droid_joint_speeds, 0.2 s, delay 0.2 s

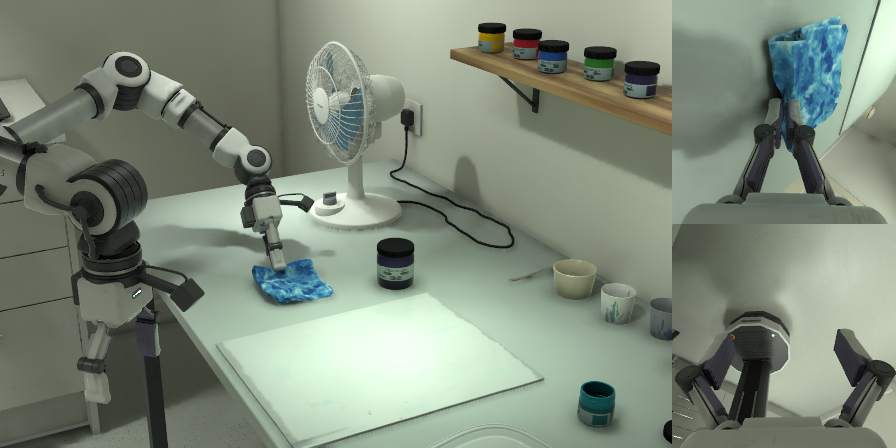R joints 133 0 56 0 -77 0, 679 -248 239, 0 -1 -100, 0 -100 1, 96. L joints 144 69 88 -13 -40 -1, 533 530 24, 44 -51 -74, 47 -57 67, 3. Torso joints 513. Camera 1234 -1062 806, -32 87 -37, 94 33 -2

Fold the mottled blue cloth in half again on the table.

[0.00, 0.00, 0.00, 0.00, 0.00, 0.00, 0.00, 0.01, 0.00, -0.01, 0.00, -0.02, 0.01, 0.85, 0.000]
